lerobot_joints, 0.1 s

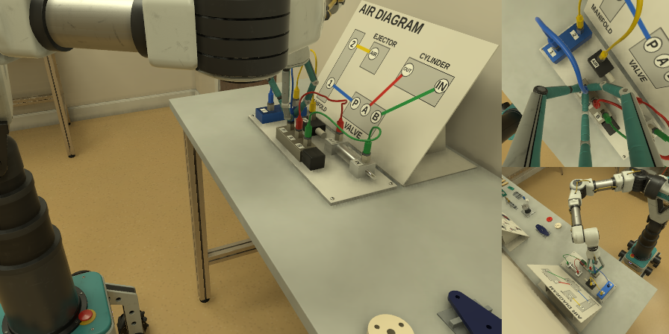R joints 97 45 -94 94 -90 70 -63, 612 -104 75, 19 21 -96, 38 -92 -13, 7, tips 0 -11 198, 9 5 198, -8 5 198. Torso joints 281. Base. Camera 162 -897 494, 35 78 -52, 91 -41 0
{"j1.pos": 97.3, "j2.pos": 45.1, "j3.pos": -94.2, "j4.pos": 93.9, "j5.pos": -89.6, "j6.pos": 70.3, "j7.pos": -62.9, "grip.pos": 4, "thumb_x.pos": 0.0, "thumb_y.pos": -10.6, "thumb_z.pos": 197.5, "index_x.pos": 9.0, "index_y.pos": 4.5, "index_z.pos": 198.2, "middle_x.pos": -8.3, "middle_y.pos": 4.5, "middle_z.pos": 197.6, "t1.pos": 280.7, "forward.pos": 0.0, "left.pos": 0.0, "turn_left.pos": 0.0}

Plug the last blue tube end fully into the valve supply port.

{"j1.pos": 98.0, "j2.pos": 45.3, "j3.pos": -93.7, "j4.pos": 94.4, "j5.pos": -89.1, "j6.pos": 71.0, "j7.pos": -62.7, "grip.pos": 12, "thumb_x.pos": 2.0, "thumb_y.pos": 11.4, "thumb_z.pos": 188.5, "index_x.pos": -20.0, "index_y.pos": -15.0, "index_z.pos": 182.1, "middle_x.pos": 10.2, "middle_y.pos": -9.7, "middle_z.pos": 188.2, "t1.pos": 281.0, "forward.pos": 0.2, "left.pos": 0.0, "turn_left.pos": 0.0}
